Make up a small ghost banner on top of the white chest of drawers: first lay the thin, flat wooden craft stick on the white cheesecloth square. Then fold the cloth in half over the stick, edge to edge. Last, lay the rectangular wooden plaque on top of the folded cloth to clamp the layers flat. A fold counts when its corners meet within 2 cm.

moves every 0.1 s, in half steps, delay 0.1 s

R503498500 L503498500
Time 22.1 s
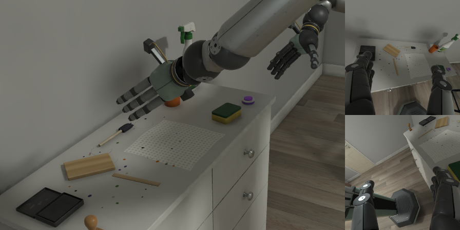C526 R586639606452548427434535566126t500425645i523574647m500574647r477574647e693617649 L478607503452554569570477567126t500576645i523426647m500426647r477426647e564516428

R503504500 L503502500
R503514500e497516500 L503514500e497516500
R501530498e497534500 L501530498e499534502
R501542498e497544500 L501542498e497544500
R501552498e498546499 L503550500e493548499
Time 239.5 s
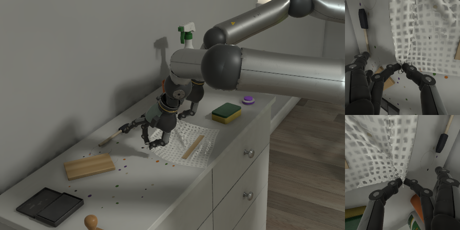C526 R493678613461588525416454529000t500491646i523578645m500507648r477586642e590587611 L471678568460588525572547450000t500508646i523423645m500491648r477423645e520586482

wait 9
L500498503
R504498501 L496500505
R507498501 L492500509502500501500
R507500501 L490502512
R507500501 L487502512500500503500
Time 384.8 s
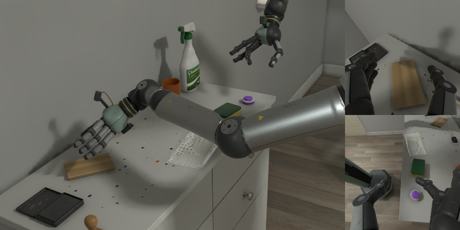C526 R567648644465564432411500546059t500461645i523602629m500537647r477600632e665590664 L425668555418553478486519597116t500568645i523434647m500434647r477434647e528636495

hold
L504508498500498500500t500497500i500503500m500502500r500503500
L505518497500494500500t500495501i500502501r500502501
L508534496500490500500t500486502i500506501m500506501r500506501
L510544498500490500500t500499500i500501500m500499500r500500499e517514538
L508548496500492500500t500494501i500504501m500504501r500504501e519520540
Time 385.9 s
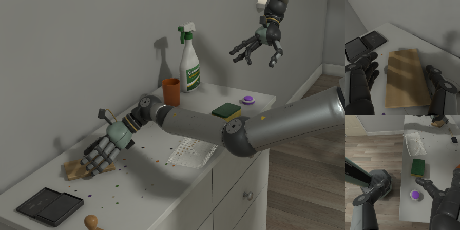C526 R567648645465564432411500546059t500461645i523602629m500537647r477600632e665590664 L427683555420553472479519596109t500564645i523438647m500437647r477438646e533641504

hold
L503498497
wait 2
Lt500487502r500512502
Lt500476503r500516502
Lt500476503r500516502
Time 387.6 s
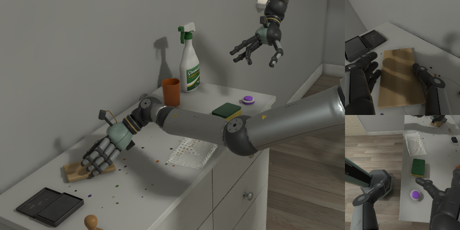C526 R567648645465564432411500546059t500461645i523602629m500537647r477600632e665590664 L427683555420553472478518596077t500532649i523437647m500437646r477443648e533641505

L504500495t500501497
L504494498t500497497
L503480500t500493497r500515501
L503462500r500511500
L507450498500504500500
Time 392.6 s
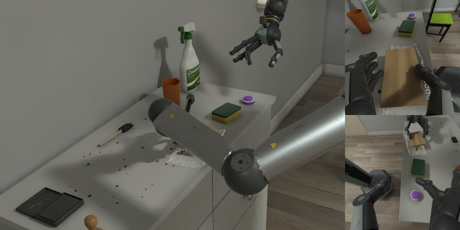C526 R567648644465564432411500546059t500461645i523602629m500537647r477600632e665590664 L506677578533555577587514452084t500539646i523437647m500437646r477448648e529640464

L504524498498500499500
L503520497
L501512498
L503506500
hold
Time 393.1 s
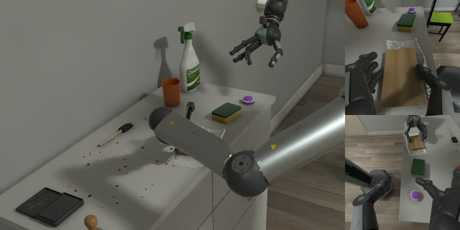C526 R567648644465564432411500546059t500461645i523602629m500537647r477600632e665590664 L507682578534555576587514452084t500539646i523437647m500437646r477448648e530641465

hold
L501500498
hold
hold
hold
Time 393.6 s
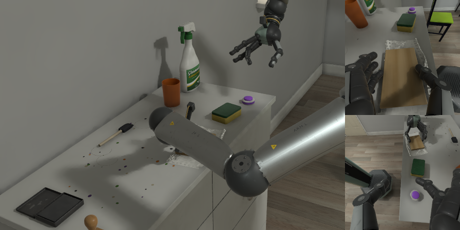C526 R567648644465564432411500546059t500461645i523602629m500537647r477600632e665590664 L507683578534555576587514452084t500539646i523437647m500437646r477448648e530641465

hold
hold
hold
hold
hold
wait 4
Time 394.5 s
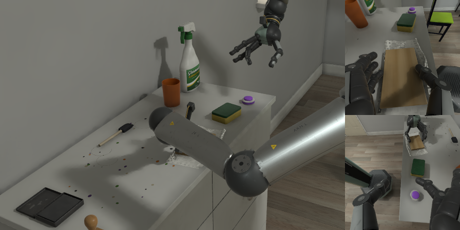C526 R567648644465564432411500546059t500461645i523602629m500537647r477600632e665590664 L507683578534555576587514452084t500539646i523437647m500437646r477448648e530641465

hold
Lt500508501r500492500
Lt500512500r500490499
Lt500515500r500488498
Lt500516499r500492499
Lt500513499r500496500
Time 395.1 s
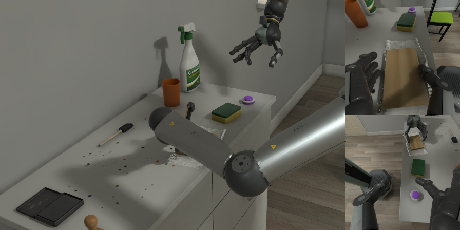C526 R567648644465564432411500546059t500461645i523602629m500537647r477600632e665590664 L507683578534555576587513452095t500549646i523437647m500437646r477438647e530641465

Lt500508500r500499501
Lt500505500r500501500
hold
Lr500500499
Lt500502499
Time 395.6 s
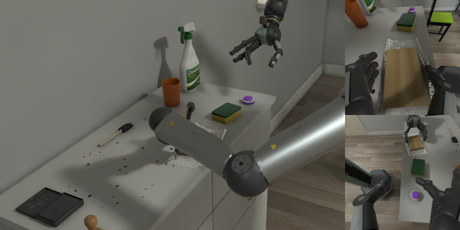C526 R567648644465564432411500546059t500461645i523602629m500537647r477600632e665590664 L507683578534555576587514452106t500560646i523437647m500437646r477437648e530642465

hold
hold
hold
Lt500501500
L501496498t500504500i500498500m500499500
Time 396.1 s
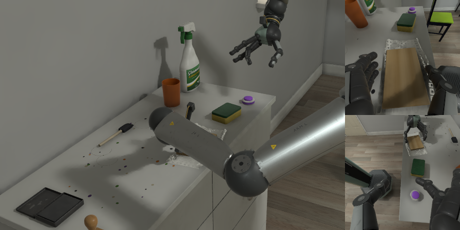C526 R567648644465564432411500546059t500461645i523602629m500537647r477600632e665590664 L507683578534555576587514452107t500562645i523437647m500437646r477436647e530642465

L501490498t500508500i500495500m500495500r500496500
L503482497t500509500i500493500m500493500r500494500
L502470494t500506500
L502458491
L500448479
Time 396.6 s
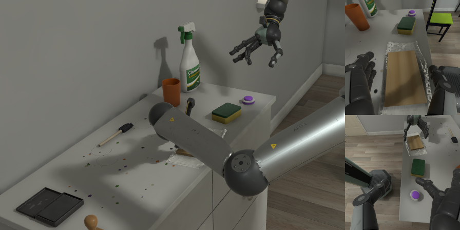C526 R567648644465564432411500546059t500461645i523602629m500537647r477600632e665590664 L507678578534555576587514452124t500571645i523430646m500430646r477430647e530641465

L498442465e489466470
L496438449e489456454
L495436438e494458451
L495436435e499454449
L495436435e500452450
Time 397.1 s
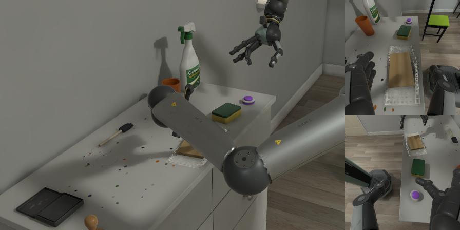C526 R567647644465564432411500546059t500461645i523602629m500537647r477600632e665590664 L505660564533555577587514452125t500572645i523430646m500430646r477430647e528629451

L495440438e502448452
L495446444e504458461
L496460458e502470476
L499474473e501484490
L500488487
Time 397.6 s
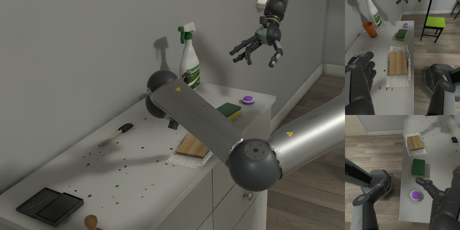C526 R567648644465564432411500546059t500461645i523602629m500537647r477600632e665590664 L503648551533555577587514452125t500572645i523430646m500430646r477430647e529620441

hold
hold
hold
hold
hold
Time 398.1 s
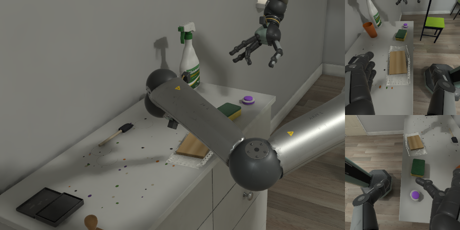C526 R567648644465564432411500546059t500461645i523602629m500537647r477600632e665590664 L503648551534555576587514452125t500572645i523430646m500430646r477430647e530620441

hold
hold
hold
hold
hold
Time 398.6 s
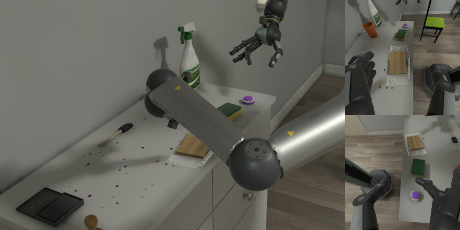C526 R567648644465564432411500546059t500461645i523602629m500537647r477600632e665590664 L503648551534555576587514452125t500572645i523430646m500430646r477430647e530620441

hold
hold
hold
hold
hold
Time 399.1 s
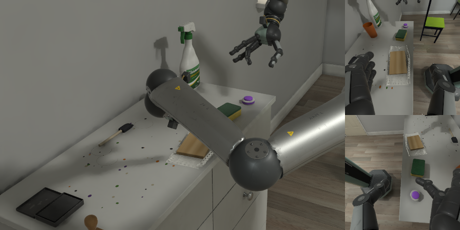C526 R567648644465564432411500546059t500461645i523602629m500537647r477600632e665590664 L503648551534555576587514452125t500572645i523430646m500430646r477430647e530620441

hold
hold
hold
hold
hold
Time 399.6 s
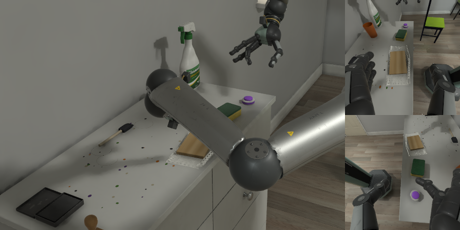C526 R567648644465564432411500546059t500461645i523602629m500537647r477600632e665590664 L503648551534555576587514452125t500572645i523430646m500430646r477430647e530620441

hold
hold
hold
hold
hold
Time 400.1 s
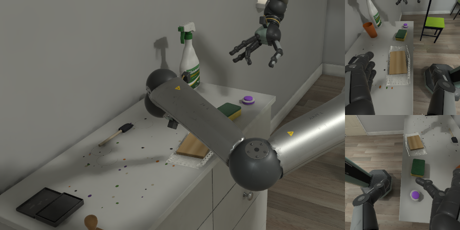C526 R567648644465564432411500546059t500461645i523602629m500537647r477600632e665590664 L503648551534555576587514452125t500572645i523430646m500430646r477430647e530620441

done
